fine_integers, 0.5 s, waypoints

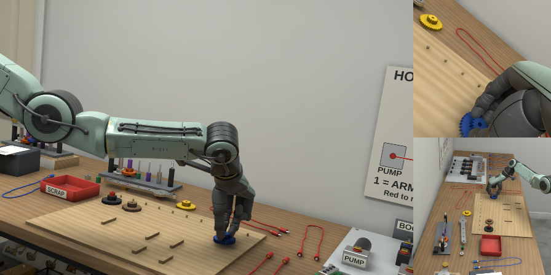R 568 -566 43, 0 0 -100, 100 5 0, 15, tips 19 38 149, 30 71 150, 8 73 150, -13 49 76. Base. Camera -389 -1023 439, 86 48 -17, 50 -86 12
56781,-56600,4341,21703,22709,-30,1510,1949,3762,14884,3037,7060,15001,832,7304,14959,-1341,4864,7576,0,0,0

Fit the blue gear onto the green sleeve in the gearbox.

60572,-49915,9741,21592,22771,-16,24,2061,4997,14546,3030,6553,14805,774,6624,14734,-1340,4971,7071,3,0,4
